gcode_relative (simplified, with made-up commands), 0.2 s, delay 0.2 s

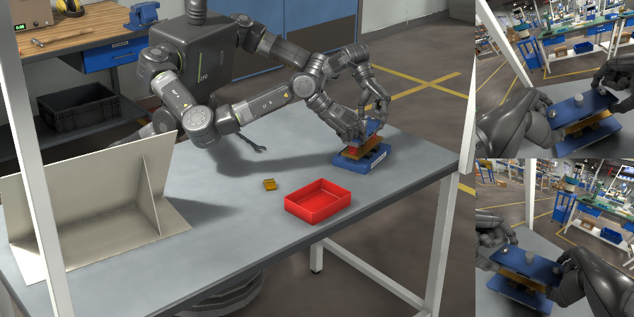R 677 -63 94, 4 39 -92, 100 -2 4, 25, tips 15 24 123, 14 82 125, 6 45 64, -10 43 57, -22 42 51. L 679 59 96, 3 -39 -92, -100 1 -4, 27, tips 15 -21 124, 14 -81 126, 6 -45 64, -10 -43 56, -22 -41 51. Base. Camera 1408 -1533 909, -54 69 -47, 80 60 -4

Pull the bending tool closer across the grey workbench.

T1 G91 G1 X-22.4 Y0.1 Z0.5 A0.1 B-0.1 C0.1 S7.7
T1 M100 (thumb) 0.9 13.0 -3.2
T1 M100 (index) 1.4 -12.9 -3.8
T2 G91 G1 X-23.0 Y0.5 Z1.5 A0.2 B-0.2 C0.2 S6.8
T2 M100 (thumb) 0.6 -12.9 -2.8
T2 M100 (index) 1.2 12.1 -3.3
